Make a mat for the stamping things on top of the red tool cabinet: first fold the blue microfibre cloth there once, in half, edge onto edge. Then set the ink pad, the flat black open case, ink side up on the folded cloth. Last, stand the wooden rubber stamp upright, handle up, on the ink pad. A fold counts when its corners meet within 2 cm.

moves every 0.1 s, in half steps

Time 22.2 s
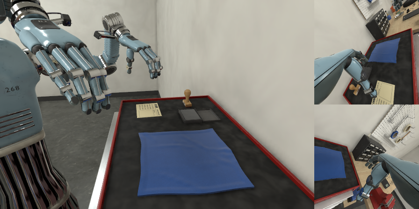C523 R465529332500600500578500437108t516523626i525655627m507655627r489656622l472656603e382497302 L484540427500600500422500563108t516477626i525345627m507345627r489344622l472344603e430544500

Rt500501500i500499500m500499500r500499500l500499501 Lt500499500i500501500m500501500r500501500l500501501
R503506509t500508502i500488500m500488500r500488500l501493503 L511504491500502500500t500492502i500512500m500512500r500512500l500508503
R512518525t500510502i500488500l500491503 L529512479500504500500t500490502i500512500l500509503
R524532543t500510500i500488500m500488500r500488500l500488501 L551522465500506500500t500490500i500512500m500512500r500512500l500512501
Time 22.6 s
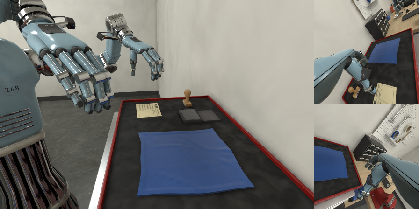C523 R466531336500600500578500437096t516531628i525644627m506644627r489644622l473647607e384498304 L489541424500600500424499565096t516469628i525356627m506356627r489356622l472354607e432543500

R532544556t500512499i500488500m500488500r500488500l500489499 L572528452498510499500t500488500i500512500m500512500r500512500l500511499
R535548566t500510500i500488500m500488500r500488500l500489499 L580532444498512499500t500490500i500512500m500512500r500512500l500511499
R535550568499500497500t500506500i500488500m500488500r500488500l500489500 L583534440498510496500i500512500m500512500r500512500l500511499
R534550567t500504498i500488500m500488500r500488500l500488500 L583534440498510496500t500494499i500512500m500512500r500512500l500512500
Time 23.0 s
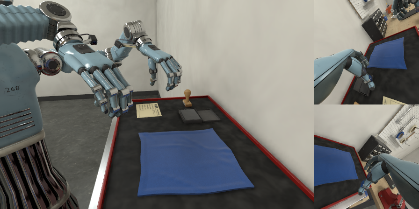C523 R474542350500600500578499437071t516541628i525628627m506628627r489629622l473631606e395502314 L506549412499600500429499571070t516458628i525372627m506372627r489371622l473370606e440535495

R534550567t500504499i500488500m500488500r500488500l500488500 L582534442497512498500t500494500i500512500m500512500r500512500l500511500
R535550566t500509500i500495500m500495500r500495500l500496500 L583532443497510498500t500490500i500505500m500505500r500505500l500505500
R535550566t500512500i500496500m500495500r500496500l500497500 L585532444496510495500t500489500i500504500m500505500r500504500l500503500
R534550567t500512500l500498500e536536564 L586532443496510495500t500489499
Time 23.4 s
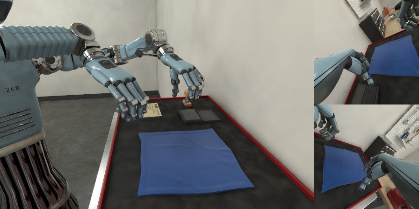C523 R482553365500600499578499437050t516552628i525619627m506619627r489619622l473622606e404507327 L525556400499600500436500577049t516447628i525381627m506381627r489380622l472378606e451530484

R532552566498498499500t500508500i500499500m500499500 L584536442496512495500t500501500i500501500m500501500
R532556563t500503500i500496500m500498500 L577544441498510496500t500498500i500504500m500502500
R531562560t500504499i500499500m500499500 L566554446498506496500t500495500i500501500m500501500
R525560549t500500499e517522560 L550552459t500496499
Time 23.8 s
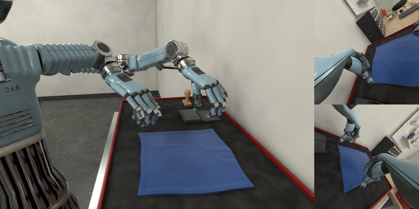C523 R489567379500600499578499437042t516559627i525616627m506617627r489618622l473621606e410514343 L541567388500600499441501581042t516442628i525384627m506383627r489381622l472379606e462540465

R514546532t500505500i500498500m500499500e509504543 L532542476t500496499m500499500
R507526517t500501500i500501500m500501500e501490523 L515526489t500499500i500501500m500501500
R503510507t500501500m500501500e501490513 L505512493t500499500i500499500m500499500
R499504502501500498500e501492506 L501506496
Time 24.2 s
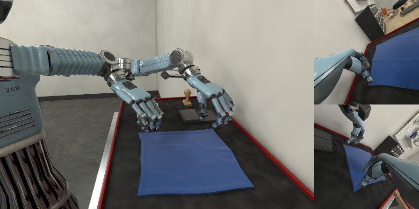C523 R491572382501600499578499437040t516560627i525617627m506617627r489618622l473621606e411514350 L544572386501600498441502581041t516440627i525383627m506383627r489381622l472379606e464543459

Li500499500m500499500
hold
hold
hold
hold
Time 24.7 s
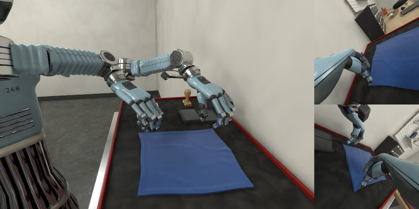C523 R491572382501600499578498437040t516560627i525617627m506617627r489618622l473621606e411513350 L544572386501600498441502580041t516440627i525383627m506382627r489381622l472379606e464544459

R498518499e501498506 L497516501
R497534501e502500511 L497534501
R499538502 L497540501
R497534501 L497536501
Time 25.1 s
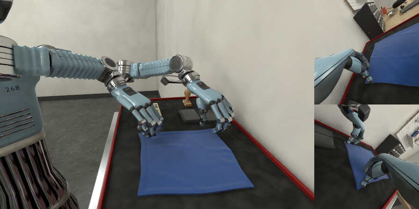C523 R491578382501600499578498438040t516560627i525617627m506617627r489618622l473621606e411514351 L544578386501600498441502580041t516440627i525383627m506382627r489382622l472379606e463546459

R498526499 L497526498
R498518499 L498518499
L498508499
R498506499
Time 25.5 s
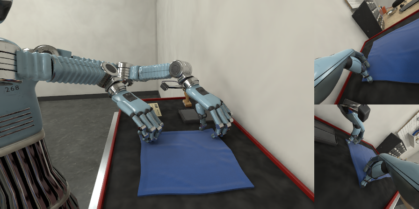C523 R491582382502600499578498437040t516561627i525617627m506617627r489618622l473621606e412516351 L544582386501600498441502580041t516440627i525383627m506382627r489382622l472379606e462548459

R500506500 L500506500
Lt500499500
Rt500505499i500495500m500495500r500495500l500495500 Lt500495499i500505500m500505500r500505500l500505500
R501506498 L497506498
R502506497t500505499i500495500m500495500r500495500l500495500 L496506495t500495499i500505500m500505500r500505500l500505500
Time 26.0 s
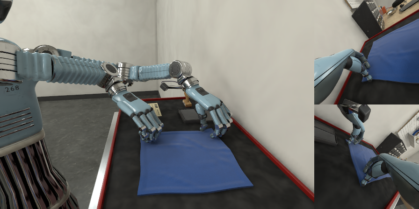C523 R491582382502600499578498437032t516565627i525613627m506613627r489614622l473616606e412516351 L544582386501600498441502580032t516435627i525387627m506387627r489386622l472383606e462548459

R503504495t500505501i500495500m500495500r500495500l500495500 L497504493t500495501i500505500m500505500r500505500l500505500
R503504495t500505500i500495500m500495500r500495500l500495500 L497504493t500495500i500505500m500505500r500505500l500505500
R503504495t500505499i500495500m500495500r500495500l500495500 L496504495t500495499i500505500m500505500r500505500l500505500
R505506496t500505499i500495500m500495500r500495500l500495500 L496504495t500495499i500505500m500505500r500505500l500505500
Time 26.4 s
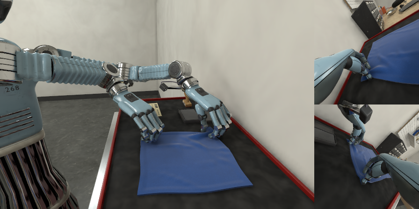C523 R492582381501600499578498438020t516571626i525608627m506607627r489608622l472610606e412517351 L543582384501600498441502580020t516429626i525393627m506393627r489392622l472390606e462548459

R505504496i500495500m500495500r500495500l500495500 L497504493i500505500m500505500r500505500l500505500
R502504497i500495500m500495500r500495500l500495500 L496504492i500505500m500505500r500505500l500505500
R503504495i500495500m500495500r500495500l500495500 L495504494i500505500m500505500r500505500l500505500
R503504495i500495500m500496500r500495500l500495500 L496504495i500504500m500505500r500505500l500505500
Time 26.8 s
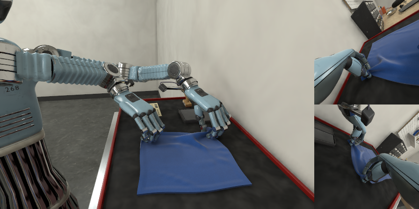C523 R493582381501600499578498438010t516575626i525601627m506601627r489601623l472603606e412517351 L542582383502600498441502580009t516425626i525399627m506399627r489399623l472396606e462549459

R505506493t500502500i500495501m500496501r500495500l500495500 L497504493t500497500i500504501m500504501r500505500l500505500
R503504495t500505500i500495501m500496501r500495500l500495500 L496504492t500495500i500504501m500504501r500505500l500505500
R503504495i500495500m500495500r500495500l500495500 Li500504500m500504500r500505500l500505500
Rt500500499i500494500m500495500r500495500l500495500 L496504495t500501500i500505500m500505500r500505500l500505500
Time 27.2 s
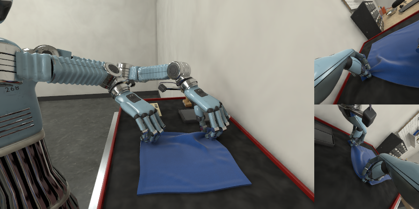C523 R494582380501600499578498438002t516577627i525596627m506596627r489595622l472597606e412517351 L542582382502600498441503580003t516423627i525403627m506404627r489405622l472403606e462549459

R501506498t500501500i500494500m500495500r500495500l500495500 Lt500497499i500505500m500505500r500505500l500505500
R500502500i499494500m500495500r500496500 L498502499t500497499i500505500m500505500r500504500
R498486499i499498499m500499499 L498486499i500502500m500500499
R499470497t501509497i498494498m500497499 L499468497t501490497i499504498m500502498
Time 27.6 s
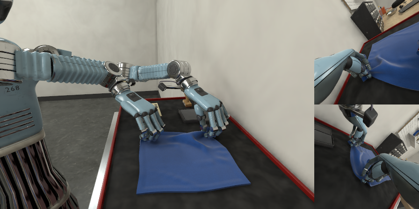C523 R494580379501600499578498437001t516575627i525593628m507594628r489590622l472593606e412516351 L542580382501600498441502581002t516424627i526406628m507405628r489410622l472407606e463548459

R501460496t501515495i498491497m500495498 L499460497t501485495i498507497m500505498
R498464496t501518493i497489496m499494498 L498466496t501482493i497510496m500507498
R497478498 L499478497
R498490499 L500490500
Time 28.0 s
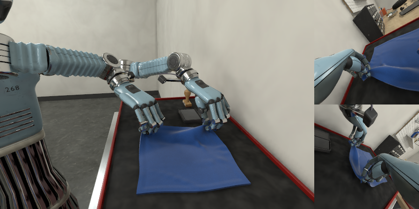C523 R494574379501600499578498438000t515577627i524592627m506594627r489590622l472593606e411512350 L542574381501600498441502580000t516422625i525405627m507405627r489410622l472407606e464545458

R500496500
hold
hold
hold
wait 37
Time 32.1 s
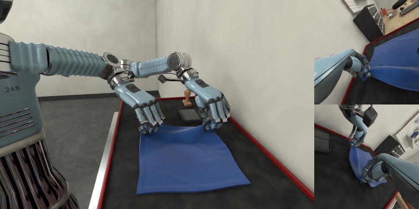C523 R494573379501600499578498438000t515577627i524592627m506594627r489590622l472593606e411512350 L542574381501600498441502580000t516422625i525405627m507405627r489410622l472407606e464545458

R500482478 L500482478502498501500
R501466452 L502466455502494501500
R502460426 L503460432500492500500
R504466413502500501500 L504464420500490500500
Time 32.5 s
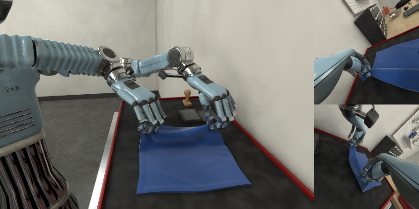C523 R495567367501600499578498438000t515577627i524592627m506594627r489590622l472593606e409508343 L543567370500600499437501578000t516422625i525405627m507405627r489410622l472407606e466542451

R506484404 L507480410502488501500
R505502401 L506500407503488499500
R504518413502500501500 L505518419501490498500t502484495
R503528432 L506528436498492499500
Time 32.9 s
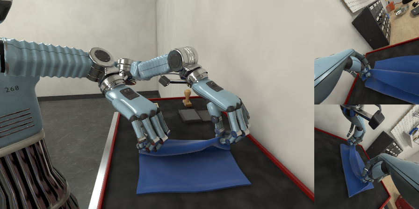C523 R496568347500600500578500438000t515577627i524592627m506594627r489590622l472593606e405508329 L544568352500600500431500572000t516422625i525405627m507405627r489410622l472407606e469541434

R501534450 L503536453498492499500
R500534461 L503538463501494498500
R500534468 L502534472501496498500
R501530474 L500528476
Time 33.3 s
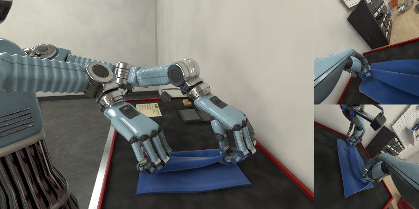C523 R497576339500600500578500438000t515577627i524592627m506594627r489590622l472593606e403512324 L545576344500600500428500570000t516422625i525405627m507405627r489410622l472407606e468543425

R500518486 L499518487500498500500
L501506496
hold
hold
hold
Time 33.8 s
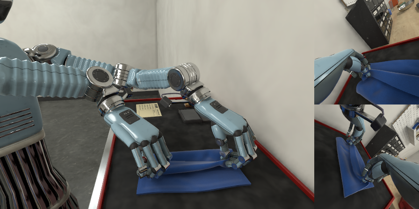C523 R497577338500600500578500438000t515577627i524592627m506594627r489590622l472593606e403513323 L545577343500600500428500569000t516422625i525405627m507405627r489410622l472407606e468544423

hold
R498498499
hold
R498498499
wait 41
Rt502516494i498490497r500501500l500501500 Lt501488497i498510497m499506498r500499500
Rt501508497i500499499m501502499r500508501l500508501 Lt501493499i500501499m499498499r500492501l499493501
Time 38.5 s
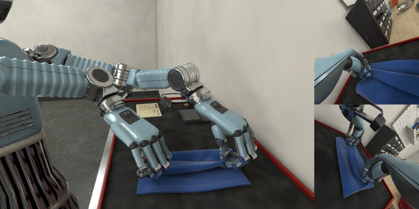C523 R497577338500600500578500438000t515577627i524592627m506594627r489591623l472593606e403513323 L545577343500600500428500569000t515422626i525406627m507405627r489409623l472407606e468544423

Rt501495500i501514500m501513500r500519501l499517501 Lt501507502i501487500m499487500r500481501l499483501
Rt501486501i500518501m501520501r500524500l500521500 Lt501516501i500479500m499484500r500476500l500476500
Rt501484501i499521500m500519500l501514500 Lt500519501i499480500m500485500l501483499
Rt500489501i500513500r500510499l501511499 Lt500511500i499489500m500489500r500490499l501489499
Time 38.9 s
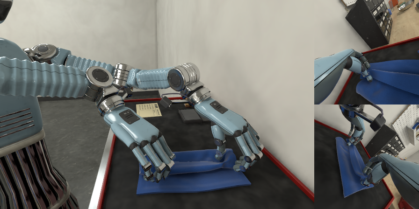C523 R497577338500600500578500438033t517565627i524614628m507615628r489615623l472615607e403513323 L545577343500600500428500569037t516438627i525384628m506387627r489384623l472382607e468544423

Rt499493500i500506499 Lt500503500i500497500
Rt500498501
Rt500501498
Rt501502498
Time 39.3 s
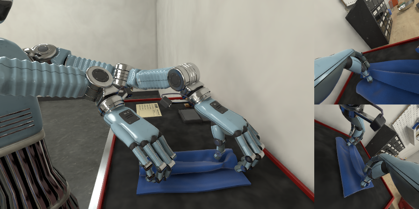C523 R497577338500600500578500438040t516561628i525617627m507618627r489618622l472620607e403513323 L545577343500600500428500569040t516439627i525382628m506383627r489382622l472379607e468544423

hold
Rt500500499
R499498497 L498498496
R499496480 L499494480
R501490464 L502488465
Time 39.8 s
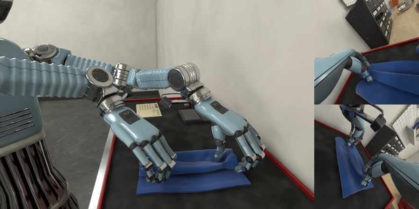C523 R497577336500600500578500438039t516562627i525617627m507618627r489618622l472620607e403513322 L545577342500600500428499569040t516439627i525382628m506383627r489382622l472379607e468543421

R501474467 L501474467
R498456479 L498456482t500507501i500493500m500493500r500493500l500493500
R490430493 L498436510498500499500t500519500i500481500m500482500r500483500l500481500
R480418501 L497430537498504499500t500527500i500475499m500476502r500477500l500472500
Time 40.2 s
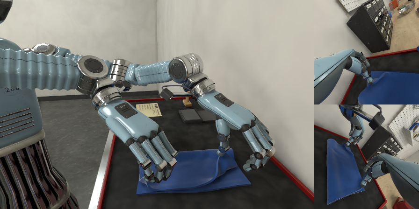C523 R497568331501600500578500437039t516562627i525617627m507618627r489618622l472620607e400508319 L546568337500600500428500569057t516447628i525373628m506374628r489373623l472369607e468538417

R469432496e479462481 L491452569498516499500t500528499i500476500m500476499r500475500l500474495
R464456489e472474471 L488480591500526500500t500520499m500482499r500484499l501488496
R459470486e470480467 L490500602500530500500i500490500m500488499r500490499l501500500
R454470483 L489502604499528502500t500507498i500494499r500494500l501500500
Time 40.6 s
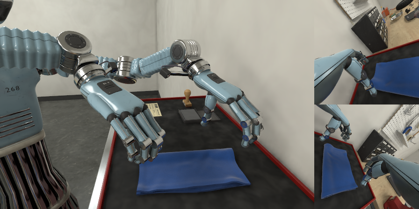C523 R489556329501600500578499438039t516562627i525617627m507618627r489618622l472620607e394501313 L544562356501600500440501580108t516475627i525348628m507347628r489348622l472345604e470539434

R450474480 L486506605499528502500r500496500l500499499
R452474479 L486506605499528502500t500502499i500499500
R452474481501500503500 L486506605499528502500t500499500
R452472481 L488506606499528502500
